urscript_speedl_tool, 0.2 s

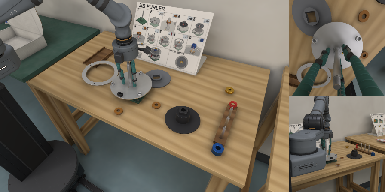R -99 564 678, 0 100 0, 62 0 -78, 48. Base. Camera 631, -4 70 71, 100 6 0

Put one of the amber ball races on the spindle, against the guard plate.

speedl(in_tool([0.002, 0.004, -0.144, -0.04, 0.03, -0.17]), a=5)
rq_move(160)
set_base([0.000, 0.000, 0.00])
